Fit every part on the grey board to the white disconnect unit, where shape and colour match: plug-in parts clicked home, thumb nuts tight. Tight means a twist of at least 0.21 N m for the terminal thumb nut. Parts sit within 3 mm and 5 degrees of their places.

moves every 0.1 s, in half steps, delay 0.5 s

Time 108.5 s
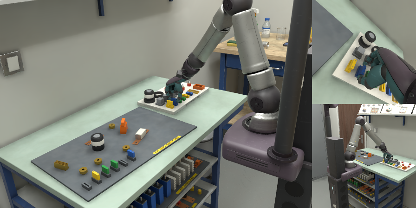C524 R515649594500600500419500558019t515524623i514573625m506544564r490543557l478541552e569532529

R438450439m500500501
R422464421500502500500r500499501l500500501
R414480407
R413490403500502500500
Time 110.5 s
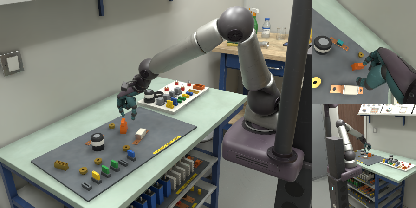C524 R465635525500600500421500562024t515520624i515574625m507543574r490540566l479539560e556541472

R480500369
R485504373500502500500
R491514383500502500500
R493524399500502500500
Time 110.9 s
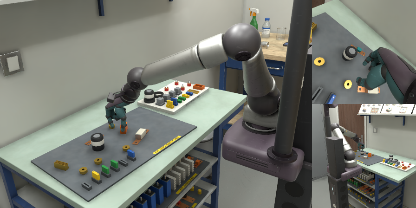C524 R458636502500600500422500563024t515520624i515574625m507543574r490540566l479539560e557550456

R496534425
R499538450
R501528474
hold
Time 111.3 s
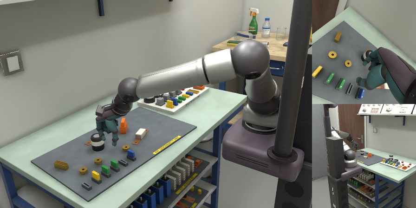C524 R454636479500600500423500564024t515520624i515574625m507543574r490540566l479539560e560558445

hold
hold
hold
hold
